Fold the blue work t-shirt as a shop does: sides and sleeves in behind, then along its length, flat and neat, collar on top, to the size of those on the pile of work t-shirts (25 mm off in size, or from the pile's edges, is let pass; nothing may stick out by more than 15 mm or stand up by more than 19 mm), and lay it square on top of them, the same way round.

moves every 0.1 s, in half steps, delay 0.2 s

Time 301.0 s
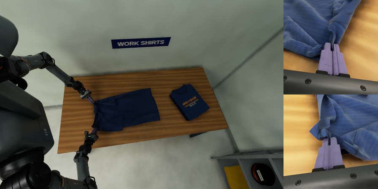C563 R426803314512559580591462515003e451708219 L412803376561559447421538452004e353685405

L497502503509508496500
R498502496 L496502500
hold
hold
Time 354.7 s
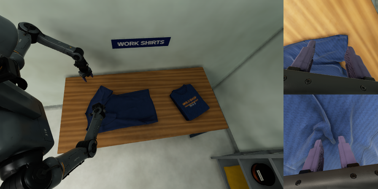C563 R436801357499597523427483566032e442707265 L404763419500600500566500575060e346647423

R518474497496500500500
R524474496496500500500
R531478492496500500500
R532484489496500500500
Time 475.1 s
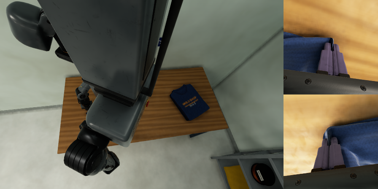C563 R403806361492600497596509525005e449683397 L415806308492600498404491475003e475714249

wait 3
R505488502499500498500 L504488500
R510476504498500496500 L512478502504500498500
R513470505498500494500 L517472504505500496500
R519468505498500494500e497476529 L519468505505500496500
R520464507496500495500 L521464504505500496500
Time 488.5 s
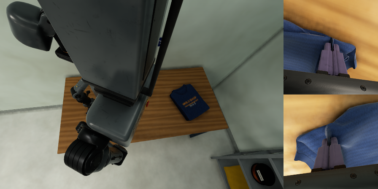C563 R416800365521598503594479525005e445680393 L426800310520598507406521475003e485712259

R490504496503498501500 L487506501
R489504494 L488504498498500501500
R491504495502500499500 L493502499498500501500
R495502498502500499500 L496502500
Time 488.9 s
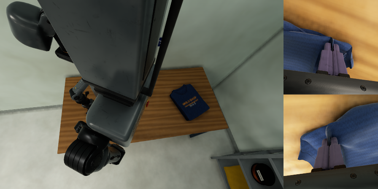C563 R414801364520598505594479525005e444681389 L423801310520598506405521475003e482713260

hold
hold
L500500500
hold
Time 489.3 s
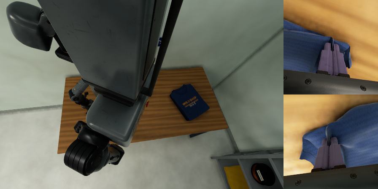C563 R413801364520598505594479525005e444681387 L423802310520598505405521475003e481713260

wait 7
R505490502498500501500 L504488500
R510480503 L510476503501500502500
R513472505496502502500 L515470505502500504500
R517470504494502502500 L518466501502498506500
R518466506494502502500 L519462505504498505500
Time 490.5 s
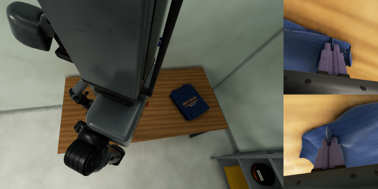C563 R415799364519598504595480525005e444679394 L424798310519598506405520475003e484713257

R521466504494500502500 L522462506504500505500
R522464506494500502500e511474554 L524460505502500506500
R525462507494502502500 L526456505502498506500
R527460508494502502500 L526454506504500505500
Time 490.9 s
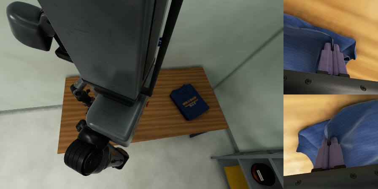C563 R419791365517599500595484525005e447674407 L429790311514599508404516475003e490711251

R529458508494500502500 L531454507504500505500
R532458509494500502500 L536454509504500505500
R534458510494502502500 L536452509504500505500
R539458510494502502500 L539452510502498506500
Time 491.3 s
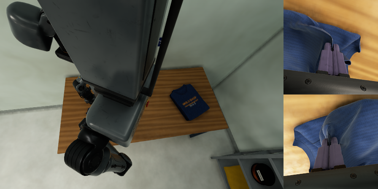C563 R425782367514599496596487525005e452669419 L435779312510599511404512475003e494709243

R538458508493500503500 L541452511502500506500
R538458508493500503500 L544454512504500505500
R541458511494500502500 L545454514504500505500
R544460512494500502500 L547454513503500503500
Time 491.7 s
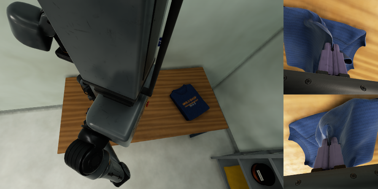C563 R433772369512599491596491525005e460664430 L444769315505599513404508475003e489708230

R543460510494500502500 L547454513503500503500
R544462512494500502500e541472537 L549456514502500506500
R544462512495500504500 L547458513502500506500e385500484
R543464510495500504500 L547460513503500503500e398502505
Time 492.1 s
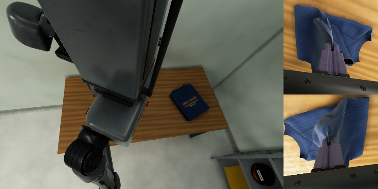C563 R443763372509599487597494525005e469659439 L455759318502599515403505475003e470707220

R548468513494500502500 L554462515503500503500e413502519
R546472511494500502500 L550468512502500506500e422502530
R545474510 L548472513502500504500e439504540
R546480511496500502500 L553478513501500502500e461506546
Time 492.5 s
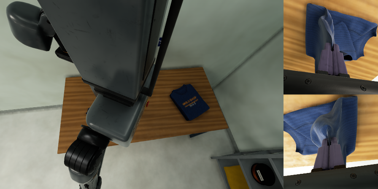C563 R453756374506598483597498525005e480654446 L465750320497598518403502474003e448707224

R547484513 L554482515
R547486513 L551486514
R545488510 L548488513502502499500
R543490510 L546492511
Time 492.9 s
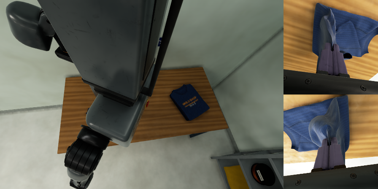C563 R463751377505598481597500525005e491651450 L477745323495598518403500474003e441709234

R539492510498500501500 L542494513
R534494510 L539494512501500502500
R530496509 L533496508
R517498504 L519498505
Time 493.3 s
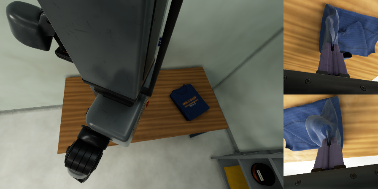C563 R472749379505598480597500525005e502649452 L487744326495598519403500475003e440711243

R507500501499500498500
hold
hold
hold
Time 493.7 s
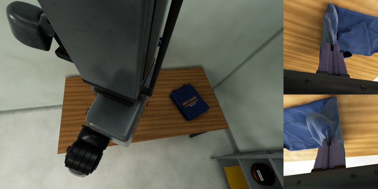C563 R475749380506598480597500525005e504648453 L490743327495598519403500475003e441711245

hold
hold
hold
R499500498
